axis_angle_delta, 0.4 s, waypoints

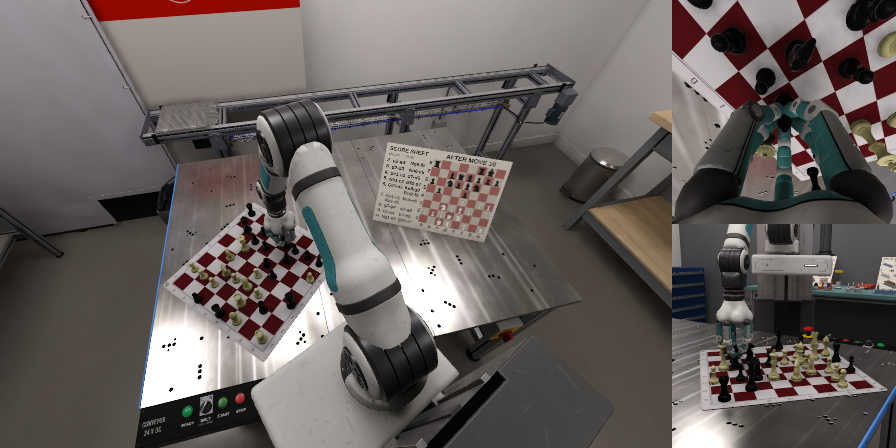R 602 -60 52, 0 -1 -100, 91 42 0, 11, tips 0 -13 147, 13 -4 147, 8 12 148, -8 12 147, -13 -4 147. Base. Camera 4 142 902, 50 -36 -79, -58 -81 0

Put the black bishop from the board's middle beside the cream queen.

position: 0.0 0.0 -0.1; rotation: 0.38 -0.43 0.82 0.8; gripper: 1.6; thumb: 0.0 -0.4 -0.1; index: 0.4 -0.1 -0.1; middle: 0.2 0.3 -0.1; ring: -0.3 0.3 -0.1; little: -0.3 -0.1 -0.1
base: 0.0 0.0 0.0
